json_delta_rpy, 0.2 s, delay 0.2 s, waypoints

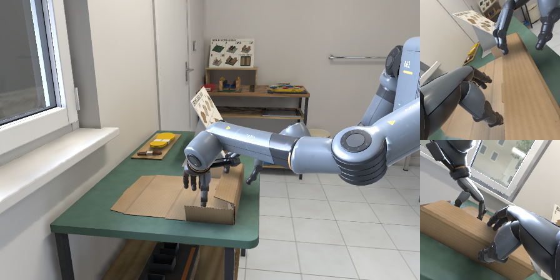R 579 -54 78, 44 20 -87, 89 -2 45, 61, tips 17 8 123, 27 85 125, 6 85 124, -16 85 121. L 686 36 47, 4 -12 -99, -37 92 -12, 78, tips 16 0 124, 28 -98 126, 6 -92 126, -18 -102 121. Base. Camera 515 919 489, 15 -94 -29, -99 -16 -1

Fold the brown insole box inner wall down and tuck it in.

{"right": {"position": {"x": 0.0, "y": 0.0, "z": -1.5}, "rotation": {"roll": 0.3, "pitch": 0.1, "yaw": 0.0}, "grip": 0.64, "thumb": {"thumb_x": -0.1, "thumb_y": 0.0, "thumb_z": 0.0}, "index": {"index_x": -0.1, "index_y": 0.2, "index_z": 0.0}, "middle": {"middle_x": 0.0, "middle_y": -0.3, "middle_z": 0.3}, "ring": {"ring_x": 0.0, "ring_y": 0.3, "ring_z": -0.6}}, "left": {"position": {"x": -26.0, "y": 36.4, "z": 40.0}, "rotation": {"roll": -14.2, "pitch": -5.5, "yaw": -2.4}, "grip": 0.52, "thumb": {"thumb_x": 0.7, "thumb_y": -15.3, "thumb_z": 0.4}, "index": {"index_x": -1.6, "index_y": 16.5, "index_z": -0.8}, "middle": {"middle_x": 0.0, "middle_y": 14.3, "middle_z": -0.8}, "ring": {"ring_x": 1.7, "ring_y": 19.4, "ring_z": -0.1}}}
